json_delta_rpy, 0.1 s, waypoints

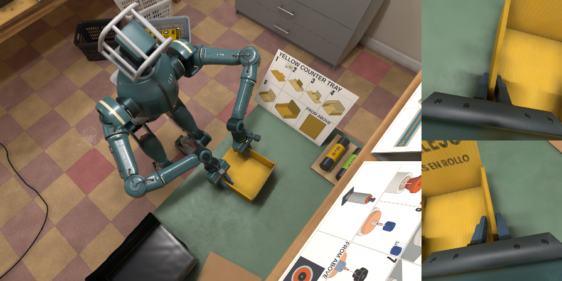R 571 -70 835, 69 2 -73, 10 -99 6, 21. L 540 121 819, 45 4 -89, 10 -100 1, 15. Base. Camera 774 -349 2038, -31 30 -90, 75 67 -4

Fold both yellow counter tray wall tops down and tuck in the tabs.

{"right": {"position": {"x": 1.2, "y": -2.2, "z": -9.7}, "rotation": {"roll": -0.2, "pitch": -1.6, "yaw": -0.2}, "grip": 0.18}, "left": {"position": {"x": 5.4, "y": 0.7, "z": -1.3}, "rotation": {"roll": 0.4, "pitch": -3.2, "yaw": -0.2}, "grip": 0.11}, "base": {"forward": -0.3, "left": 0.0, "turn_left": 0.0}}
